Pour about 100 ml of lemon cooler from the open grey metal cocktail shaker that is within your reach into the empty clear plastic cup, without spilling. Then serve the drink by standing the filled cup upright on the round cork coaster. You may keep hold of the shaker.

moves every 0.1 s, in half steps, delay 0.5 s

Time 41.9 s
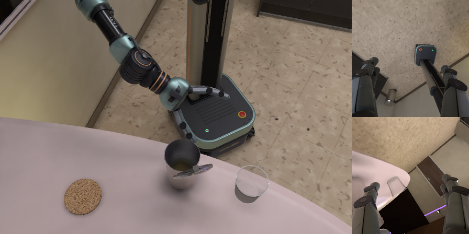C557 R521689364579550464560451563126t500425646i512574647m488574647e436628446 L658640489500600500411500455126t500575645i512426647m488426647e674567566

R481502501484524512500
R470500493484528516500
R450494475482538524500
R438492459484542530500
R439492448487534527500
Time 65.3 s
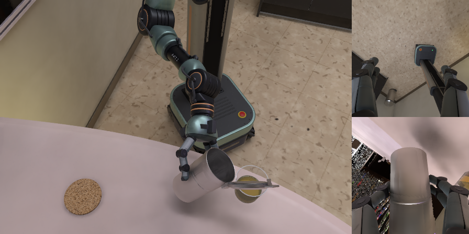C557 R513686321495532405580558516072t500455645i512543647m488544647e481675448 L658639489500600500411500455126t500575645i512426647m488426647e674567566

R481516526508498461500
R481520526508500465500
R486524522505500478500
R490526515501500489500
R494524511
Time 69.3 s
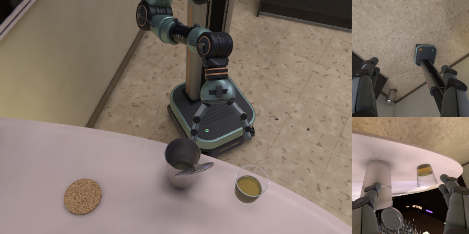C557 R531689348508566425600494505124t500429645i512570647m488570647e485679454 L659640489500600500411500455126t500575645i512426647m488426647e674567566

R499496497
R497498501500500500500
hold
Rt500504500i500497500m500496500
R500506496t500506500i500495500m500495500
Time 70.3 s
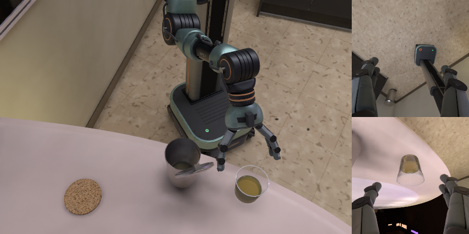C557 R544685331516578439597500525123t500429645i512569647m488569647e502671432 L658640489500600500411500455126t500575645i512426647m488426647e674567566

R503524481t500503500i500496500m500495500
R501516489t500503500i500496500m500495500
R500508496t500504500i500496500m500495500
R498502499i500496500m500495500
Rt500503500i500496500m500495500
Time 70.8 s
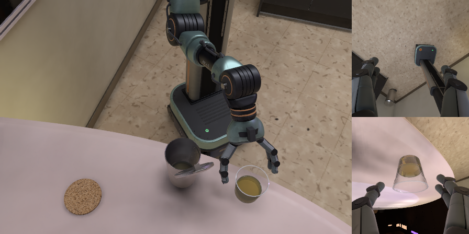C557 R546693325516578439597500525108t500436646i512562647m488561647e506669431 L658640489500600500411500455126t500575645i512426647m488426647e674567566

Rt500503500i500496500m500495500
Rt500504500i500496500m500495500
Rt500504500i500495500m500495500
Rt500504500i500495500m500495500
Rt500504500i500495500m500495500
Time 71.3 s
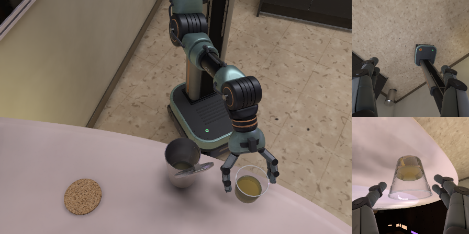C557 R547698322516578439597500525097t500441646i512556647m488554647e508668430 L658640489500600500411500455126t500575645i512426647m488426647e674567566

Rt500504500i500495500m500495500
Rt500504500i500495500m500495500
R499498502t500504500i500495500m500495500
Rt500504500i500495500m500501500
Rt500504500i500495500m500501500
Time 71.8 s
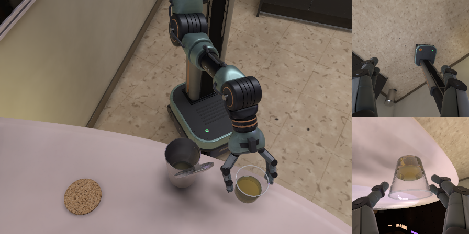C557 R546698321516578439597500525086t500446646i512550647m488547647e508668429 L658640489500600500411500455126t500575645i512426647m488426647e674567566

Rt500500499i500495500
Rt500499500i500495500
Ri500499500
Rt500508500i500495499m500494500
Rt500517499i500490499m500488499
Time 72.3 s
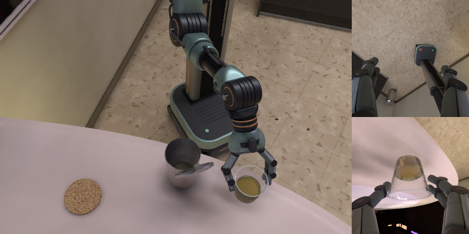C557 R547698322516578439597500525075t500451646i512543647m488542647e508668430 L659640489500600500411500455126t500575645i512426647m488426647e674567566

Rt500524497i500485497m500484498
Rt500521497i500484497m500485498
Rt500522497i500481497m500482498
hold
hold
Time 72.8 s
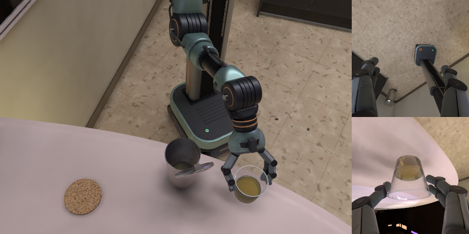C557 R547698322516578439597500525073t500451645i512540647m488543647e508668430 L659640489500600500411500455126t500575645i512426647m488426647e674567566

R498488504
R495478509
R488468521500504500500
R479462539500508500500
R468460558500510500500
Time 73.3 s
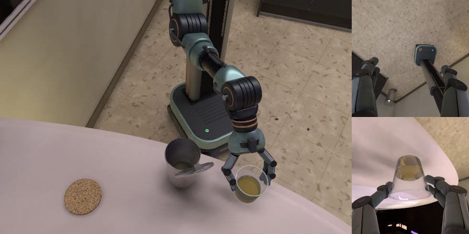C557 R547698321516578439597500525065t500456645i512537646m488539646e508668430 L658640489500600500411500455126t500575645i512426647m488426647e674567566

R459466574500514500500
R452476583500516500500
R449482584500518500500
R445486584500520500500
R442490580500520500500
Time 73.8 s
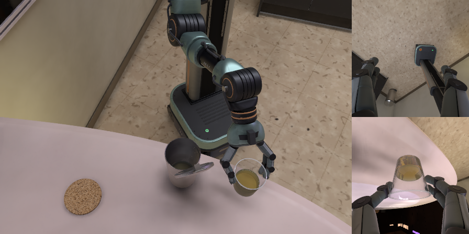C557 R545692326514578439598500522065t500456645i512537646m488539646e505670431 L659640489500600500411500455126t500575645i512426647m488426647e674567566

R436494579502524501500
R432496574502526501500
R424496563500528500500
R417498550500530500500
R407500536500534500500
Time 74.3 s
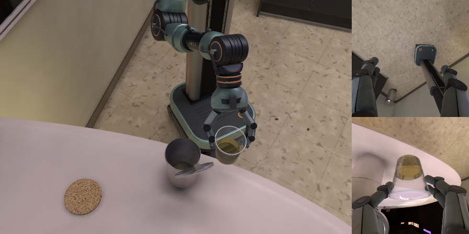C557 R533686346505577437600500508065t500456645i512537646m488539647e492676443 L658639489500600500411500455126t500575645i512426647m488426647e674567566

R404502516502534501500
R404502495502534501500
R404502479500532500500
R409502466500526500500
R412500456500520500500
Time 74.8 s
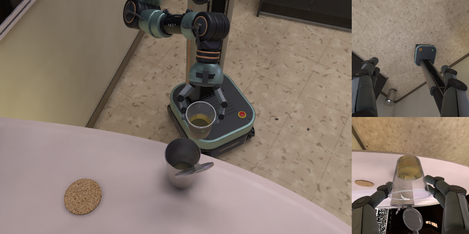C557 R514685364490577437599500484065t500456645i512537646m488539647e469672453 L659640489500600500411500455126t500575645i512426647m488426647e674567566

R418500450501516498500
R420498447500514500500
R423496441500510500500
R426496439500506500500
R428498435500504500500
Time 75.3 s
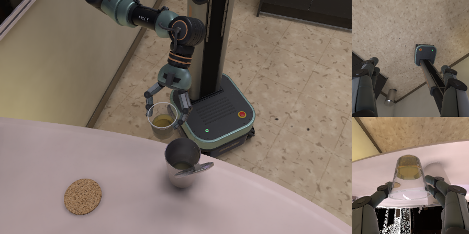C557 R489687362473578443590500457065t500456645i512537646m488539647e446650448 L658640489500600500411500455126t500575645i512426647m488426647e674567566

R427498434
R429500434
R429500434
R429504434
R432506437
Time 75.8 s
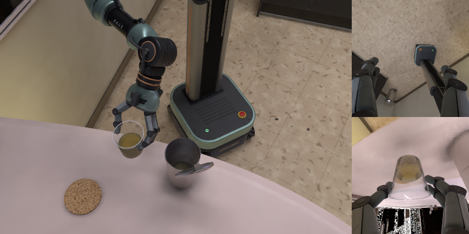C557 R468687346467578447585500447065t500456645i512537646m488539647e441637443 L658639489500600500411500455126t500575645i512426647m488426647e674567566

R444512449497498501500
R453516461
R469514478499498502500
R483512493
hold
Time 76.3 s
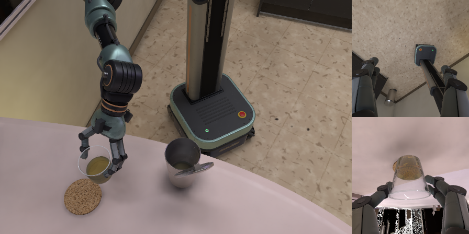C557 R448688328467579448584500446065t500456645i512537646m488539647e449643436 L658639489500600500411500455126t500575645i512426647m488426647e674567566

hold
R501496503
hold
hold
R501502503
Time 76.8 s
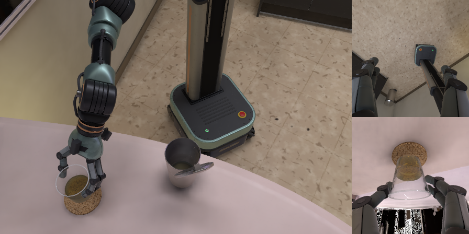C557 R437692319467578447585500447065t500456645i512537646m488539647e456645430 L658639489500600500411500455126t500575645i512426647m488426647e674567566

R501506503
R501510503
R501510503
R500510504
R500508504
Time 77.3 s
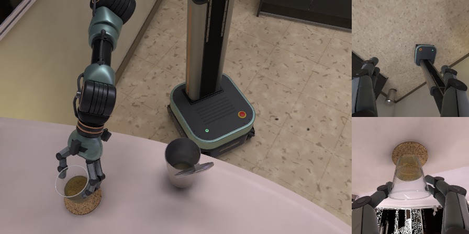C557 R437692319467578447585500447065t500456645i512537646m488539647e456646430 L658639489500600500411500455126t500575645i512426647m488426647e674567566

hold
hold
hold
hold
Rt500511499i500492499m500492499
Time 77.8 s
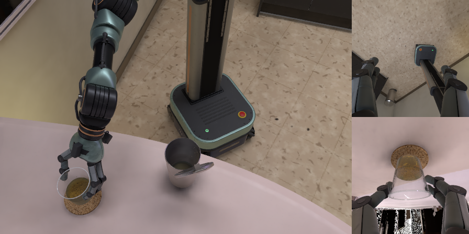C557 R437696319467578447585500447065t500456645i512537646m488539647e457647430 L658639489500600500411500455126t500575645i512426647m488426647e674567566

Rt500501500i500500501m500500501
R502500505t500498500i500501500m500501500
Rt500498500i500502500m500502500
R502500505t500497500i500503500m500503500
R502498505t500493500i500511500m500509500
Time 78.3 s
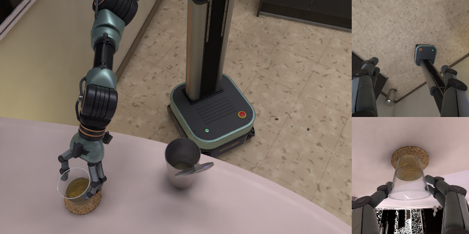C557 R437696319467578447585500447065t500456645i512537646m488539646e458647430 L658639489500600500411500455126t500575645i512426647m488426647e674567566

Rt500484500i500520499m500519499
R502494505t500483500i500523499m500522499
R504488509m500516499
R506478515t500493500i500508500
R512460525m500502500
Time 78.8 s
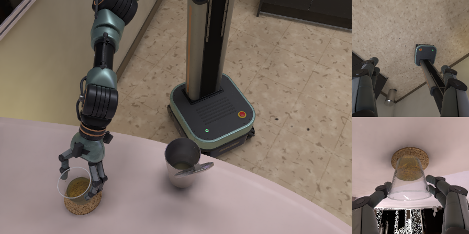C557 R438697319467578447585500447072t500453645i512540647m488542647e457647430 L658640489500600500411500455126t500575645i512426647m488426647e674567566

R518444533t500499500
R522426539t500501500
R523416545
R522416542500500500500
R517428535
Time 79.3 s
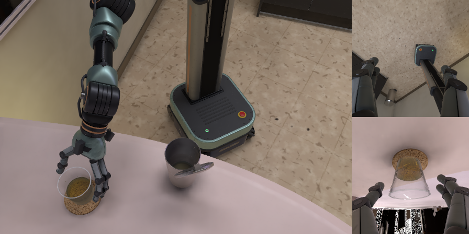C557 R439695321467578447585500447112t500435645i512564646m488564646e455646432 L658640489500600500411500455126t500575645i512426647m488426647e674567566

R511448522
R511468513e491380491
R510486508e500420491
hold
R501496503
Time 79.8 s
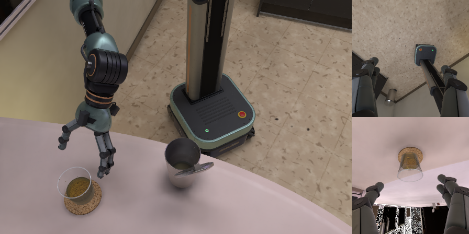C557 R444677330467577446585500447113t500434645i512564647m488565646e440628438 L658639489500600500411500455126t500575645i512426647m488426647e674567566

hold
hold
hold
hold
hold
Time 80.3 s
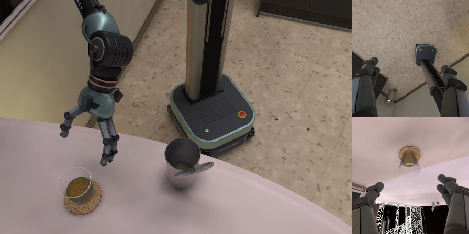C557 R447670333467578446585500447113t500434645i512564647m488565646e437606436 L658640489500600500411500455126t500575645i512426647m488426647e674567566

hold
hold
hold
hold
hold
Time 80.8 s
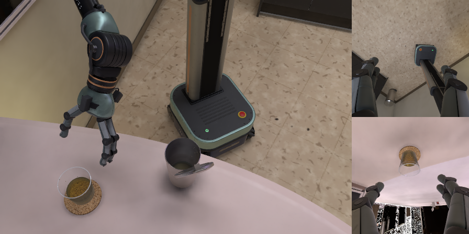C557 R447670333467578447585500447113t500434645i512564647m488565646e437605436 L658639489500600500411500455126t500575645i512426647m488426647e674567566

hold
hold
hold
hold
hold
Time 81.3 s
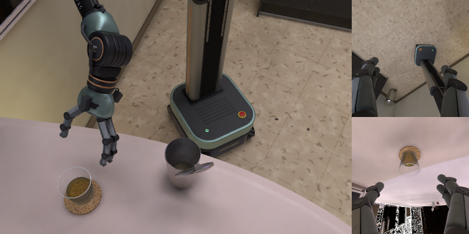C557 R447670333467578447585500447113t500434645i512564647m488565646e437605436 L658639489500600500411500455126t500575645i512426647m488426647e674567566

hold
hold
hold
hold
hold
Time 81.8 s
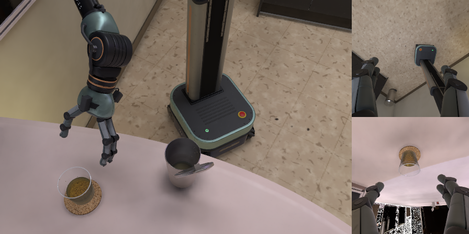C557 R447670333467578447585500447113t500434645i512564647m488565646e437605436 L658639489500600500411500455126t500575645i512426647m488426647e674567566

done
